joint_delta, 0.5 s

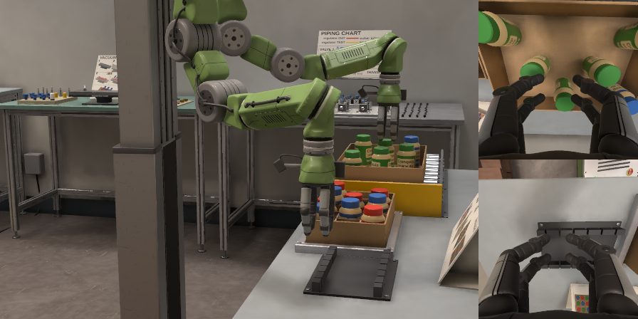R joints 41 -14 40 75 136 125 11, 363 -441 62, 0 -1 -100, 9 100 0, 24, tips 19 -20 146, 18 20 146, -18 20 146, -18 -20 147. L joints 14 -1 52 53 132 132 21, 520 309 134, -1 -1 -100, 10 99 -1, 44, tips 19 30 146, 18 -30 146, -18 -30 146, -18 30 146. Torso joints 847. Base. Camera 454 -1881 474, -17 97 -19, 99 17 -1

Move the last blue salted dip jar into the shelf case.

R500499500500500500500501t500500500i500500500m500500500r500500499 L600754336345569385472499t500500500i500500500m500500500r500500500 B500500500
